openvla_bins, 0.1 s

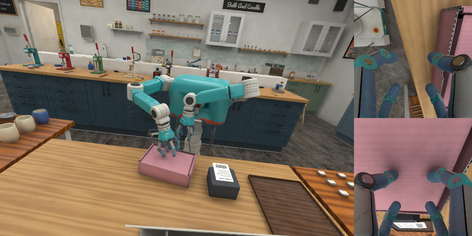R -33 171 800, 22 94 25, 86 -31 40, 59, tips 0 -36 123, 35 0 123, 0 36 123, -36 0 123. L 46 104 901, -12 94 32, 49 33 -80, 59, tips 0 36 123, 36 0 123, 0 -36 123, -37 0 123. Base. Camera 1387, 9 -91 -41

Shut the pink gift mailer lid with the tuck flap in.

128 127 128 128 128 128 121 128 128 128 129 128 128 128 128 128 128 128 128 128 128 128 128 128 128 119 128 128 128 128 128 128 128 128 128 128 128 128 128 128 128
